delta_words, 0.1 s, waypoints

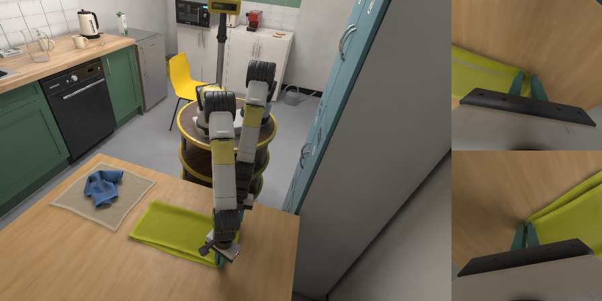R 47 854 420, 0 100 0, -81 0 59, 7. L 107 854 585, -3 97 -26, 99 1 -10, 21. Camera 873, 5 62 78, 100 -8 0

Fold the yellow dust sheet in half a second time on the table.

R right 0 tipaway 0 close 2 L left 2 down 2 away 1 tipaway 0 close 5
